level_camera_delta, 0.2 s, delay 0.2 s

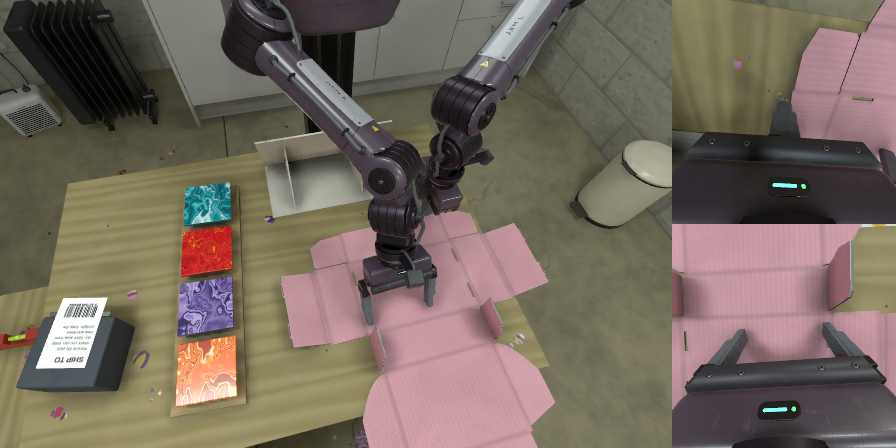R 126 650 195, 14 87 -47, -96 0 -29, 110. L 206 648 414, 0 100 1, 26 1 -97, 0. Base. Camera 668, 1 86 50, 100 -1 0

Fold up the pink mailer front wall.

R499525504504498502501 L509469471496500510505 B500500500
